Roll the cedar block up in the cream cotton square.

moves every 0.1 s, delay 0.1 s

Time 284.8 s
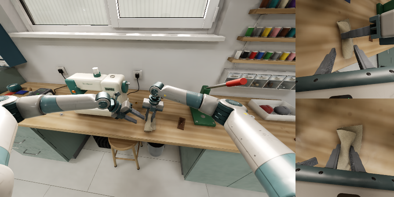C537 R503643373474597502596526493029e592580325 L489630362564574517576436494058e369565315

R504497499503500535500 L514500502498502502500
R504497499503500535500 L516500503497502502500
R505497499503500533500 L517500503496503502500
R505497499503501530500 L516500503496503502505
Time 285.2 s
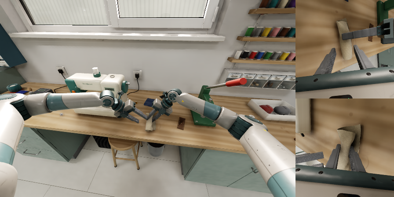C537 R503642373442582504581558494029e605591317 L492630364563576514577437494062e373565319

R504497499502501524500 L514500501497503502500
R503498499502501517500 L511500501498502502497
R502499499501500510500
hold
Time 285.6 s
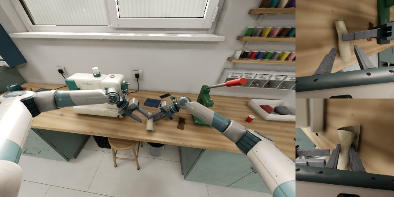C537 R504641373423563506563578495029e613603306 L497630365562578509578438494060e378565323

R500500499
hold
hold
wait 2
L505507500
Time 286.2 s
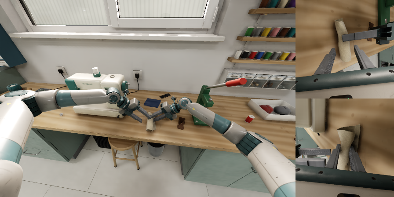C537 R505641373421561506561579495029e614605305 L497630365562578509579438494060e379565324

L510514501e511506507
L514520501
L514519500
L513515499
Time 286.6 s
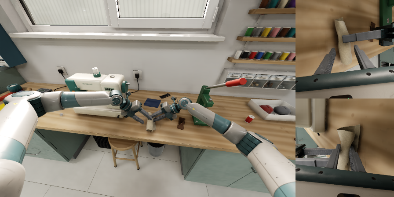C537 R505641373421561506561579495029e614605305 L501636365562578509579438494060e383568326

L510511498501500500494
L508509499
L506507498500500500486
L504506499
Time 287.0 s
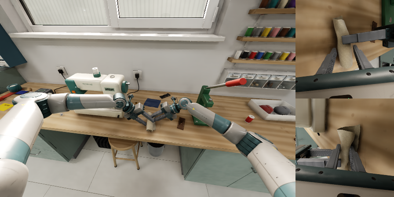C537 R505641373421561506561579495029e614605305 L504640365562578509579439493041e385570327

L502504499
hold
hold
hold
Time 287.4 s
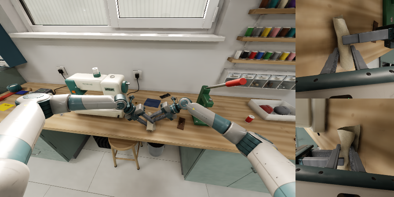C537 R505641373421561506561579495029e614605305 L505641365562578509579438494040e386571328

L500500499500500500490
hold
hold
hold
L501499499500500500490
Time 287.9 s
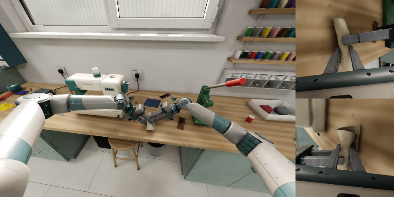C537 R505641373421561506561579495029e614605305 L504642365562578509579439494030e386571328

hold
L501499499
hold
L501499499501500499494
hold
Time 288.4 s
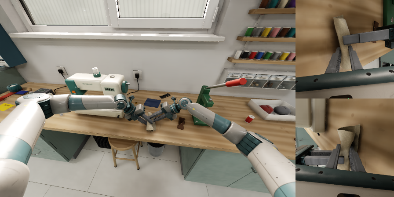C537 R505641373421561506561579495029e614605305 L504642365562578509579439494024e386571328

hold
L501499499500500500500
hold
hold
hold
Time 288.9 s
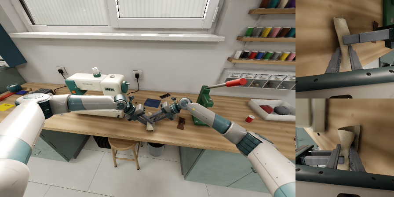C537 R505641373421561506561579495029e614605305 L504642365562578510579438494024e386571328

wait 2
R499500499500500500514
R499500499500500500504
R502504498500500499504
R501499499
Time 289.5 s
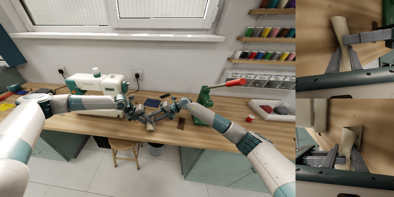C537 R505640374421561506561579496034e614605305 L505642365562578510578438494024e386571328

R500493499500500500519 L500499499
R502495498
R506496498499500499506
R510495498
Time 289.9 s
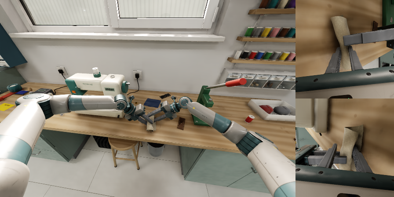C537 R504639373421561506561579496051e614605305 L505642365562578509578438494024e386571328

R515496498 L500499499500500502500
R520495499 L501500499501500510500
R524493499 L503500498502500520500
R527491499 L505501498503500530500e558463533
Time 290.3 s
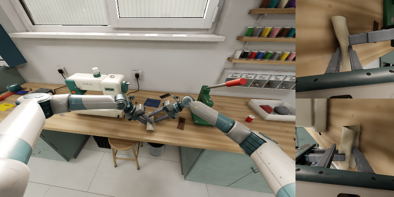C537 R509638373421561506561579495056e617603304 L505642365560579509580440494024e387570328

R528489499 L506502499503500536500
R524487500 L505503500503500538500
R519488501 L503503499503500535500
R510491501 L501503499503499527500
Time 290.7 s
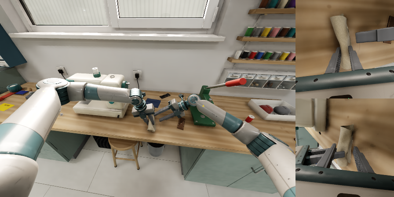C537 R518635373421561506561579495056e622601301 L506642365527596512596474492025e407558340

L500503499502499518500
R500498499
R499499499 L498502500500500504500
hold
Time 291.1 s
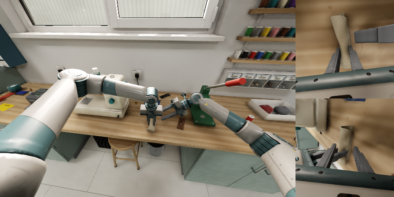C537 R520633374421561506561579495056e623600301 L507642365502599514600499493025e425552344

hold
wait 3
R498499499
hold
hold
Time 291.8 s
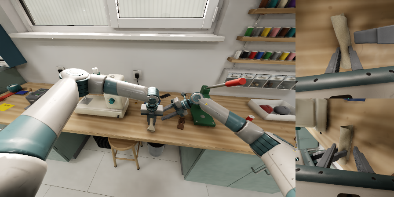C537 R520633373421561506561579495056e623600301 L507642365501599514600500492025e426552344

R499499500
hold
hold
L499501499500500500514
L499500499500500500521
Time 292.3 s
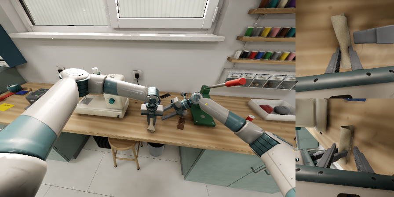C537 R520633374421561506561579495056e623600301 L507642365501599514600500492025e426552344

hold
L500496499500500500510
R501496495501502498500 L500490498
R503493492503503495500 L499483496500500499504
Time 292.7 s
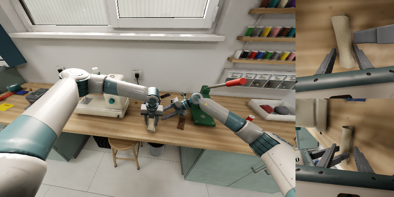C537 R520632373421561506561579495056e623600301 L507642365501599514600500493056e426551344

R505487485504505492500 L498474493502500496500e488485497
R507482480505506490500 L495468488504500493500e479483495
R509478475505506489500 L491463483506500490500e464481491
R509477474505506489500 L486462478508499487500
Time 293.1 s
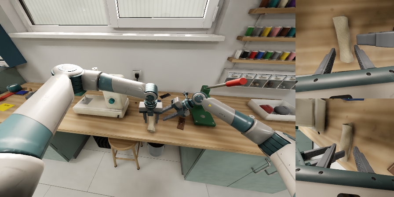C537 R522629368428568514568573495056e628596299 L506634362506598517600496492060e422547343

R507481477504505490500 L482465477509499486500
R505485481504504492500 L482470479509499487505
R502490488 L487481486507499491500
R501495494501501498500 L494490493
